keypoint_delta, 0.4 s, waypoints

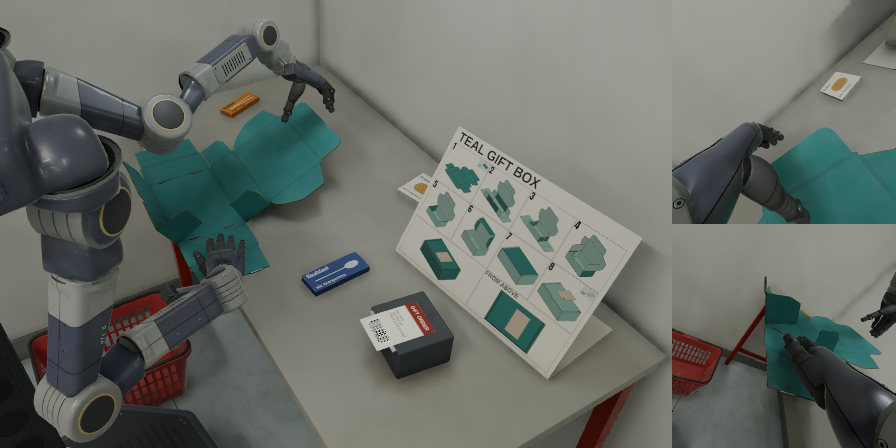R -245 991 938, -6 95 31, -18 -31 93, 30, tips 56 104 74, 27 143 97, 4 154 102, -17 144 97, -40 123 85. L -67 797 1310, -6 100 2, -88 -4 -47, 96, tips 15 13 123, 21 -106 124, 4 -107 125, -12 -108 121, -28 -104 102. Base. Camera 1774, 0 66 75, 100 0 0

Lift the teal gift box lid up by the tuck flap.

R508507533498499496495505487t501500500i500500500m500499500r500500500l500500500 L507524506497498493497504492t500500500i500500500m500500500r500500500l500500500 B500500500
